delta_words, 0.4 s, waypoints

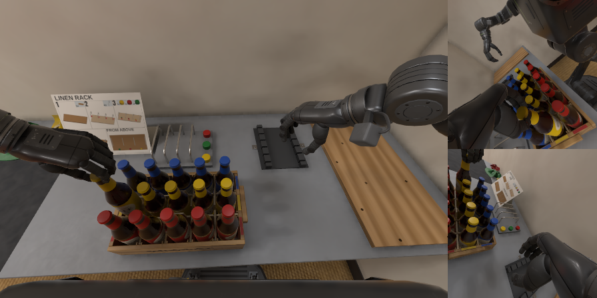R 179 332 277, -3 100 3, -70 -4 71, 43, tips 15 18 125, 21 76 125, 3 76 125, -13 76 121, -27 79 109. L -280 342 188, 5 100 6, -100 5 -5, 19, tips 16 -31 124, 22 -65 125, 4 -65 125, -13 -60 122, -28 -62 109. Base. Head 0 52. Camera 1433, 0 79 61, 100 0 0

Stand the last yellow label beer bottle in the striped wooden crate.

R right 0 ccw 1 close 1t500502499i500500500m500500500r500499500l500499500 L down 6 ccw 1 close 14t500486496i499508498m500507497r500500500l500500500 B499500500 E499500
